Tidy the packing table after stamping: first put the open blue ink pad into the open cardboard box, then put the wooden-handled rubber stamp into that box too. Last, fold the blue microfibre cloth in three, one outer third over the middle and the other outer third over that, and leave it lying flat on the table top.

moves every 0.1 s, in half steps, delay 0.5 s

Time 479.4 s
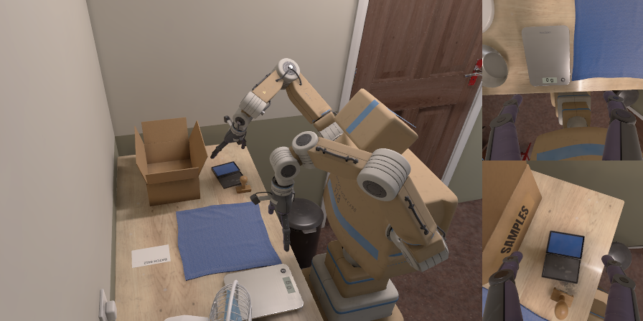C536 R489735582475591533584504553126t500427646i500573647e542653593 L529709452500600500477500597126t500575646i500426647e582635421

R501554504501510498500
R501556504504508499500e472528481
R503546503502504499500e479522485
R502536499e483522492
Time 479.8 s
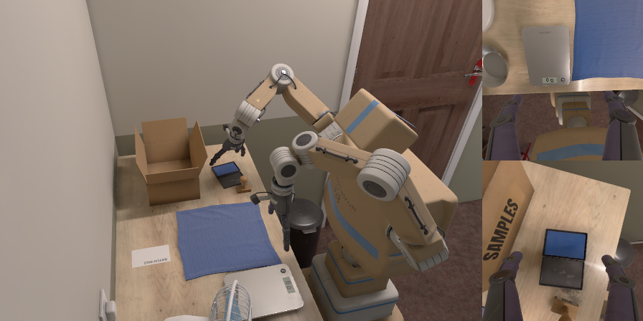C536 R488745583479591535588502548126t500427646i500573647e537658592 L529709452500600500477500597126t500575646i500426647e582635421

R502528499e485524500
R502524499e488524501
R504512499
hold
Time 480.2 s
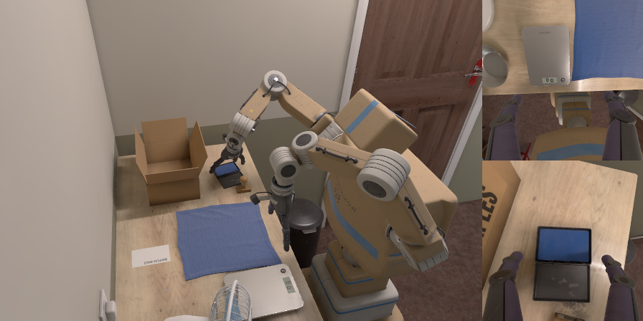C536 R488757584483591537590500543126t500427646i500572647e532663589 L529709452500600500477500597126t500575646i500426647e582635421

hold
Rt500508500i500492500
Rt500512500i500488500
Rt500511499i500489499
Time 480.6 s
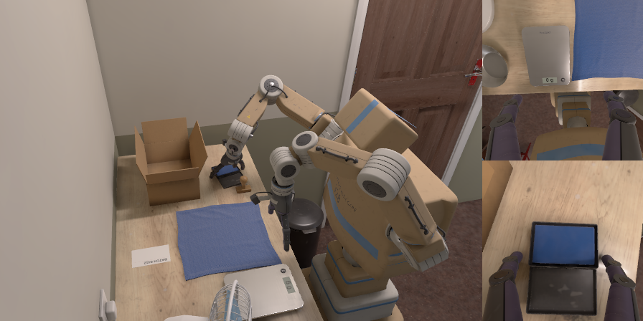C536 R488762584483591537590500543126t500427646i500572647e530666589 L529709452500600500477500597126t500575646i500426647e582634421

Rt500508500i500496500
R502498499t500502500
Rt500502502i500487502
Rt500513503i500467501
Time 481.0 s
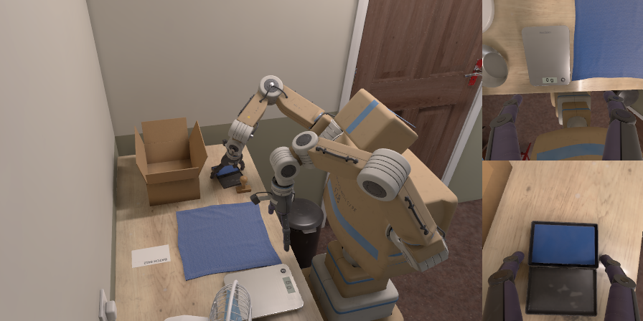C536 R488762584482591537590500543115t500434647i500566647e530667589 L530709452500600500477500597126t500575646i500426647e582635421

Rt500526503i500452497
R501494498t500528502
R501482498t500532500i500454495
R501462498501498502500t500531500
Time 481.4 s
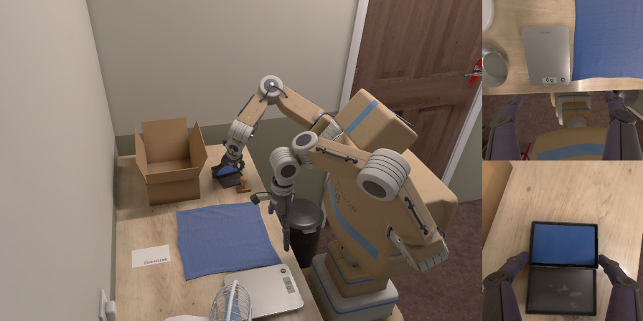C536 R488762584482591537590500543107t500438646i500562647e530667589 L530709452500600500477500597126t500575646i500426647e582635421

R505434495502492501500t500529500i500456495
R506416492503488503500t500527500i500457496
R506400492503482503500t500526500i500459496
R506396492503480503500t500525501i500461497
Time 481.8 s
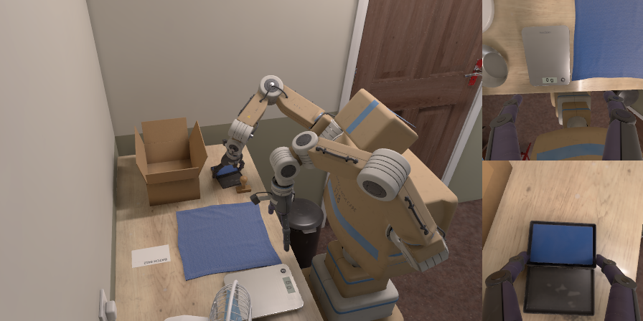C536 R488761584483591537590500543103t500438647i500558647e530666589 L529709452500600500477500597126t500575646i500426647e582635421

R508396490504478505500t500524501i500463497
R508408490504480505500t500523501i500466498e540458503
R506430492503484503500t500521502i500467499e531468500
R505454495501490502500t500520502i500468499e518480499
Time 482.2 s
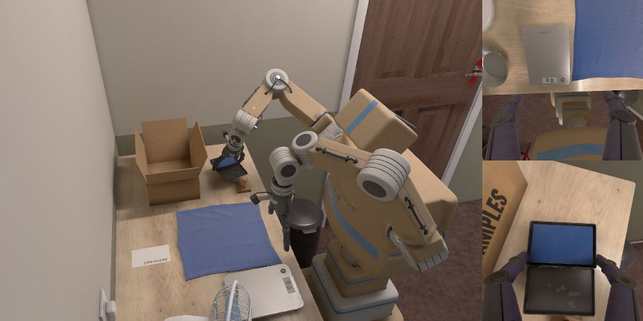C536 R488746583478590537586501550103t500438647i500558647e536659592 L530709452500600500477500597126t500575646i500426647e582635421

R503474495500494500500i500469499
Ri500470499
Rt500519502
R502496499
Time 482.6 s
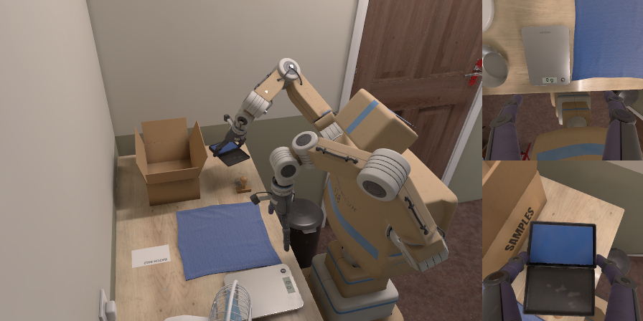C536 R489727581470589534578503562104t500438646i500558647e545650594 L530709452500600500477500597126t500575646i500426647e582635421

Ri500471500
Ri500472500
R503490497501498502500t500519502
R503474495501494502500
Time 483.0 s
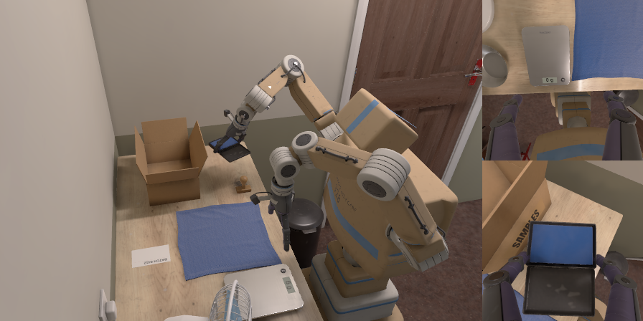C536 R489725581469589533577503564104t500437646i500558647e546649594 L529709452500600500477500597126t500575646i500426647e582635421

R498452492501488504500
R489426489503478503500
R473410485503468503500e530470488
R454414484503464503500e518474481
R433426481503460503500
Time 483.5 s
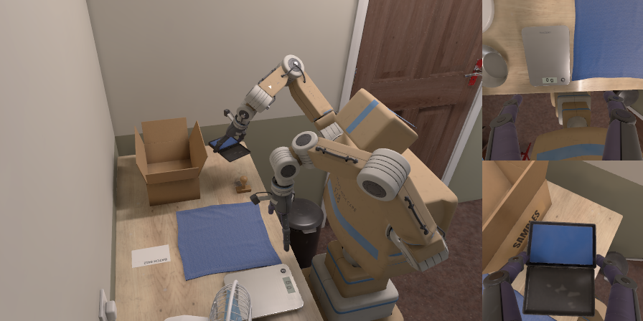C536 R489723581468589533575503566104t500437646i500558647e547648594 L529709452500600500477500597126t500575646i500426647e582634421

R414448482504460501500
R402468481504462501500
R393484481504464501500
R391498482504464501500e430534442
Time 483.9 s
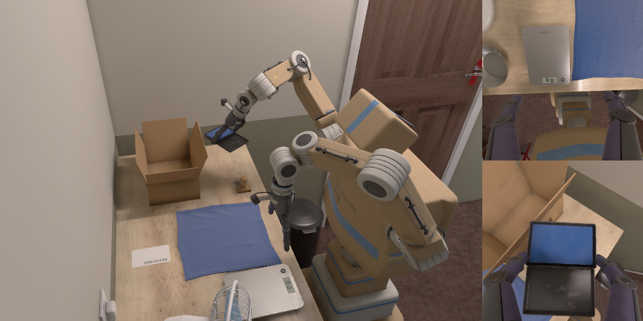C536 R483707578460587527561504579104t500437646i500558647e552643592 L530709452500600500477500597126t500575646i500426647e582635421

R391510480504464501500e421556437
R392526478503462503500e420568435
R404546474502460506500e430574449
R416566475500460508500e443576472
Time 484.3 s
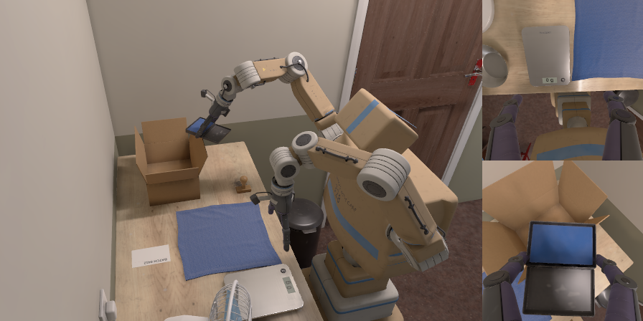C536 R463700574454587517537501593104t500437646i500558647e545643583 L529709452500600500477500597126t500575646i500426647e582634421

R442586477498466509500
R460600476496470509500
R475606478497476503500
R484606479499482496500
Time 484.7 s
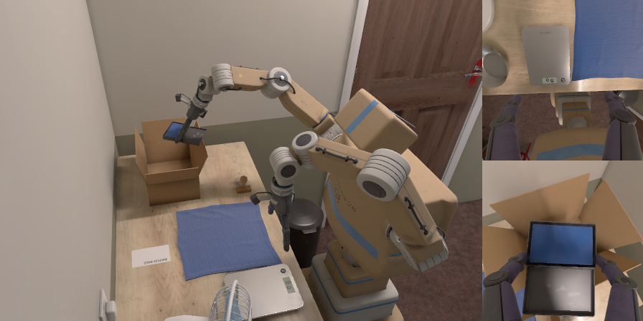C536 R441705570451587506511500599104t500437646i500558647e530655570 L529709452500600500477500597126t500575646i500426647e582634421

R493608481502490491500
R500604484503494487500
R503600489503496487500
R503588489503498489500
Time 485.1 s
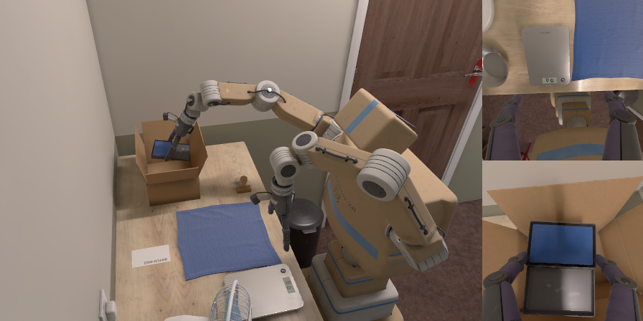C536 R430724565447585493489501599104t500437646i500558647e524667574 L530709452500600500477500597126t500575646i500426647e582634421

R506572492504500491500
R507550494
R508534498
R506522498500500500500t500512502i500482501
